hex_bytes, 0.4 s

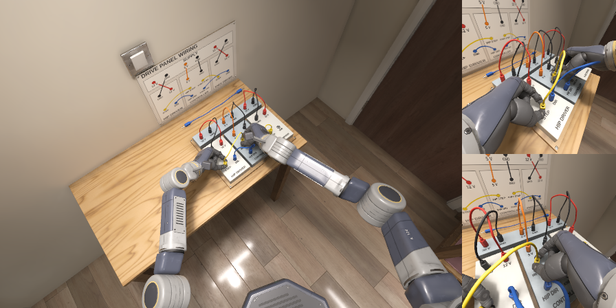R 17 884 509, -56 83 8, 11 -2 99, 0, tips 14 37 124, 16 57 126, 7 45 63, -10 43 56, -22 42 51. L -56 887 415, 64 77 5, 7 1 -100, 0, tips 13 -38 124, 20 -57 125, 6 -45 63, -10 -43 56, -22 -42 51. Base. Camera 957, -3 89 45, 100 3 0

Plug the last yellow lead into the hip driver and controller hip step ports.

75A7E88B0800800800FFF8008008008008008008008008008008008008008008007718178B1800800800FFF83B74275B8388A5763800800800800800800800800800800800800
